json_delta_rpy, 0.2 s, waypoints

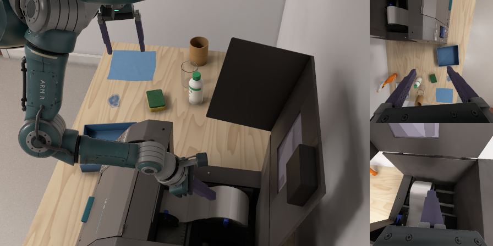R 197 -457 332, 53 -29 -80, -63 -77 -14, 0. L 239 -22 489, 2 -12 -99, -81 58 -9, 80. Camera -181 -857 1232, 39 53 -75, 80 -60 0

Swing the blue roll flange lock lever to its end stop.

{"right": {"position": {"x": 0.1, "y": 0.0, "z": -28.8}}, "left": {"position": {"x": 0.0, "y": 0.0, "z": -28.8}}}
